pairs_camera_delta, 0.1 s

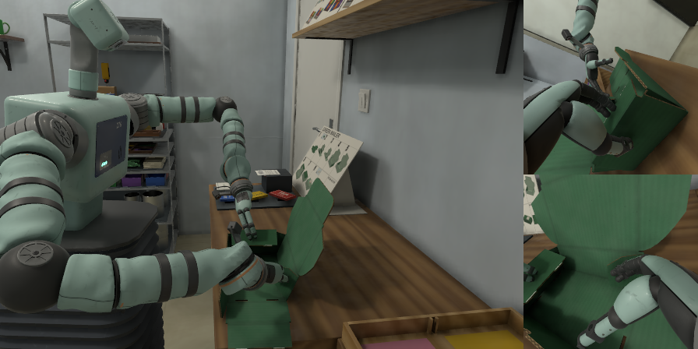R -6 217 789, -31 29 90, 94 21 26, 81, tips 13 -11 103, 18 89 104, 4 89 106. L -29 158 956, 31 95 3, -6 -1 100, 43, tips 13 -11 105, 18 -67 106, 4 -67 105. Camera 1276, 2 -96 -27

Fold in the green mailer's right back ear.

R: position x=+1 y=+1 z=+0 rotation rx=+0.2 ry=-0.2 rz=+0.0 thumb thumb_x=+0 thumb_y=+0 thumb_z=+0 index index_x=+0 index_y=+0 index_z=+0 middle middle_x=-1 middle_y=+1 middle_z=-1 | L: position x=+0 y=+6 z=+2 rotation rx=+0.8 ry=-0.1 rz=+0.2 grip=-4 thumb thumb_x=+0 thumb_y=-1 thumb_z=+0 index index_x=+1 index_y=+8 index_z=+0 middle middle_x=+0 middle_y=+0 middle_z=+0
